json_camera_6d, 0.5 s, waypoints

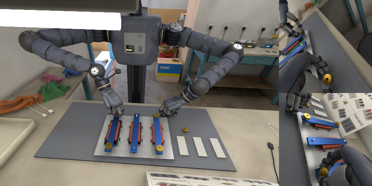R -113 99 653, -2 80 60, 69 44 -57, 16, tips 14 30 124, 24 60 125, 6 62 124, -10 40 62, -21 40 56. L 159 113 706, -3 80 60, 100 5 -2, 38, tips 16 -20 124, 24 -73 125, 7 -73 125, -10 -40 66, -21 -39 59. Base. Camera 533, 2 -80 -60
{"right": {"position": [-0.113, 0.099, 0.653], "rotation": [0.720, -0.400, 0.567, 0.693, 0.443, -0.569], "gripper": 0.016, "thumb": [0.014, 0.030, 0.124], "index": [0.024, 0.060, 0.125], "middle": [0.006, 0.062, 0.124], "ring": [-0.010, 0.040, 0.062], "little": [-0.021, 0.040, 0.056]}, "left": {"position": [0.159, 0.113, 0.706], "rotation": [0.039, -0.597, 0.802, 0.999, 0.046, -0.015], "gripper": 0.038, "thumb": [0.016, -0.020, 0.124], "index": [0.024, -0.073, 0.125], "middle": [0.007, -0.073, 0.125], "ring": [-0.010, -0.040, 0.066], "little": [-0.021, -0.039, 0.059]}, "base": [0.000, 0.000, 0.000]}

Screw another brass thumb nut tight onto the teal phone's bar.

{"right": {"position": [-0.113, 0.100, 0.651], "rotation": [0.934, -0.198, 0.297, 0.356, 0.564, -0.745], "gripper": 0.001, "thumb": [0.020, 0.067, 0.107], "index": [0.020, 0.041, 0.117], "middle": [0.005, 0.045, 0.116], "ring": [-0.010, 0.041, 0.057], "little": [-0.021, 0.041, 0.052]}, "left": {"position": [0.158, 0.114, 0.707], "rotation": [0.040, -0.597, 0.801, 0.999, 0.045, -0.016], "gripper": 0.038, "thumb": [0.015, -0.020, 0.124], "index": [0.024, -0.073, 0.125], "middle": [0.007, -0.073, 0.125], "ring": [-0.010, -0.040, 0.066], "little": [-0.021, -0.039, 0.059]}, "base": [0.000, 0.000, 0.000]}
